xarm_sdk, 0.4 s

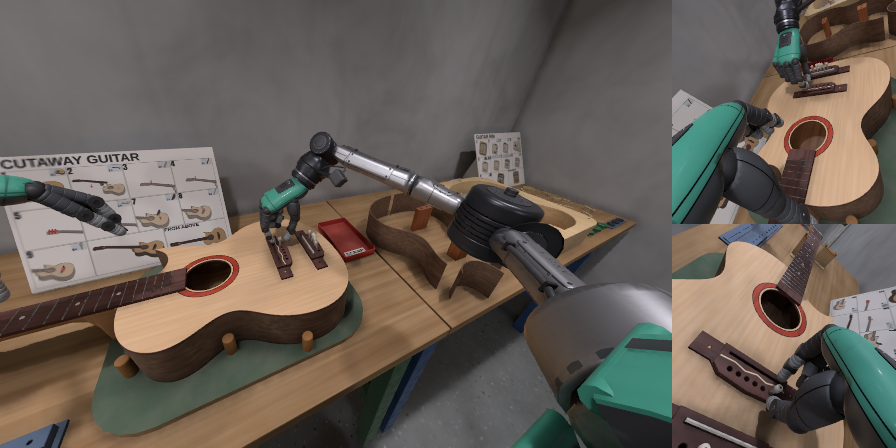R 572 -133 995, 0 7 -100, 0 100 7, 9, tips 16 30 124, 15 64 125, 7 43 74, -10 40 66, -22 39 59. L 483 154 1102, -6 -27 -96, -53 82 -20, 96, tips 15 12 123, 21 -106 124, 4 -106 125, -13 -107 122, -28 -104 102. Base. Camera 144 -42 1305, 74 -41 -53, -45 -89 6
right.set_servo_cartesian([571.9, -132.9, 994.8, 176.0, -0.1, 179.8])
right.set_gripper_position(77)
right.move_thumb(15.5, 30.1, 124.4)
right.move_index(15.1, 64.2, 125.3)
right.move_middle(6.5, 43.3, 74.0)
right.move_ring(-9.8, 40.0, 65.9)
right.move_little(-21.6, 38.9, 59.3)
left.set_servo_cartesian([482.7, 154.0, 1101.7, -168.1, -11.2, -149.5])
left.set_gripper_position(850)
left.move_thumb(15.0, 12.0, 123.1)
left.move_index(21.1, -105.7, 124.2)
left.move_middle(4.0, -106.2, 125.3)
left.move_ring(-12.5, -106.9, 121.5)
left.move_little(-28.1, -104.4, 102.2)
base.move(0.0, 0.0, 0.0)

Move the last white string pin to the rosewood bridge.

right.set_servo_cartesian([572.0, -133.3, 992.0, 176.0, 0.0, 179.8])
right.set_gripper_position(79)
right.move_thumb(15.6, 30.0, 124.4)
right.move_index(14.9, 64.0, 125.2)
right.move_middle(5.7, 43.4, 74.2)
right.move_ring(-9.9, 40.0, 66.0)
left.set_servo_cartesian([482.7, 154.2, 1101.6, -168.1, -11.2, -149.5])
